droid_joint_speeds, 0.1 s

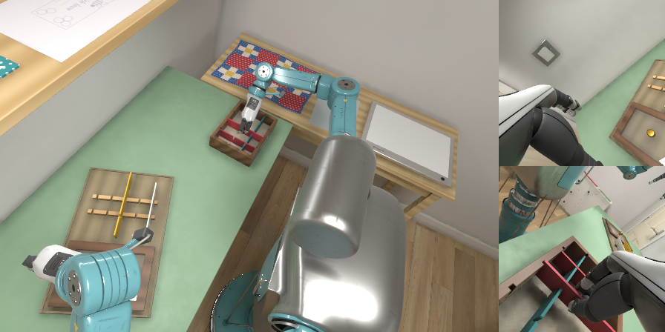R joints 103 90 -104 88 131 -78 -98, 385 -465 871, 3 5 -100, 6 100 5, 0, tips 15 39 124, 21 54 125, 4 53 126. L joints 101 46 -41 109 71 -115 48, 504 260 1157, 0 0 -100, -100 0 0, 96, tips 15 12 123, 21 -106 124, 4 -106 125. Torso joints 229. Base. Camera 273 341 1779, 4 -58 -81, -92 -33 19

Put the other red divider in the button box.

[-0.04, -0.05, -0.02, -0.03, -0.04, 0.00, 0.04, 1.00, 0.000, 0.000, 0.000, 0.000, 0.000, 0.000, 0.000, 0.000, 0.000, 0.00, 0.00, 0.00, 0.00, 0.00, 0.00, 0.00, 0.00, 0.000, 0.000, 0.000, 0.000, 0.000, 0.000, 0.000, 0.000, 0.000, 0.000, 0.000, 0.000, 0.00]
